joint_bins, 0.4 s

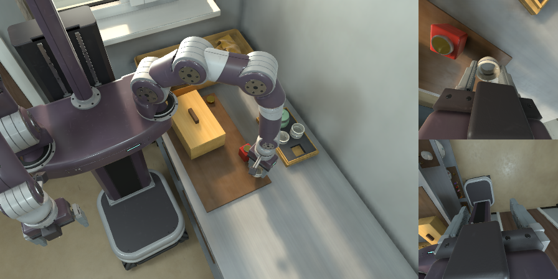R joints -4 -14 39 120 0 36 4, 306 -170 311, 0 0 -100, 0 -100 0, 94. L joints 50 50 30 91 1 10 60, 296 466 61, 0 0 -100, 94 35 0, 50. Torso joints 805. Base. Camera 663 34 1107, -46 27 -85, 46 88 3

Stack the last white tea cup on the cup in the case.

128 128 128 128 128 128 128 255 162 120 113 120 127 159 104 112 128 128 128 128
